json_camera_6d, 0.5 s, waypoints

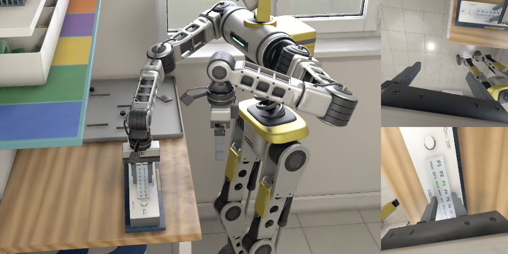R -148 159 1738, 1 87 50, -99 6 -9, 35. L 73 39 1429, 1 86 51, 4 -51 86, 110. Base. Camera 1075, -1 -86 -51
{"right": {"position": [-0.148, 0.159, 1.738], "rotation": [0.104, 0.493, -0.864, -0.995, 0.057, -0.088], "gripper": 0.035}, "left": {"position": [0.073, 0.039, 1.429], "rotation": [-0.999, -0.013, 0.034, 0.036, -0.506, 0.862], "gripper": 0.110}, "base": [0.000, 0.000, 0.000]}

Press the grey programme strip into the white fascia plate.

{"right": {"position": [-0.147, 0.159, 1.738], "rotation": [0.104, 0.493, -0.864, -0.994, 0.061, -0.085], "gripper": 0.001}, "left": {"position": [0.072, 0.040, 1.428], "rotation": [-0.999, -0.012, 0.035, 0.036, -0.507, 0.861], "gripper": 0.110}, "base": [0.000, 0.000, 0.000]}
